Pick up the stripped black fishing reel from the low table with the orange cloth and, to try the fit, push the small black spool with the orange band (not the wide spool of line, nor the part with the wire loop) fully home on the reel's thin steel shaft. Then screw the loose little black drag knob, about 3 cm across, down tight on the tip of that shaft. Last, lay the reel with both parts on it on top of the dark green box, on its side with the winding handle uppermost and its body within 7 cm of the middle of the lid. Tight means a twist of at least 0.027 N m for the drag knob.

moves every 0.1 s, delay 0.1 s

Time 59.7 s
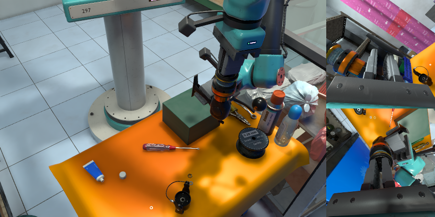C544 R536588368496600503471496596010 L525613375431479431462592510016

R500500500498551501500
R499500500499552502500
R500500500499552502500
R501501499498553502500
R501501500498553502500
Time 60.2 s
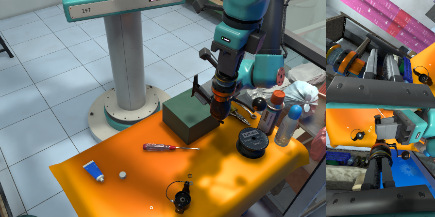C544 R536588368496600504570500572010 L525613375431479431463592510016

R500500500498549501500
R499499500498542501500
R499499500498535501500
R500500501499532501500
R500500501499532501500
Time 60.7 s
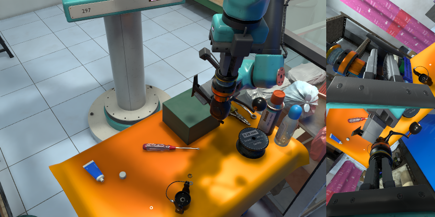C544 R535588368496600503600504501010 L525613375431479431463592510016

R500500500499532501500
R500500500499531501500
R500500499499531501500
R500500499499531501500
R500500499499531501500
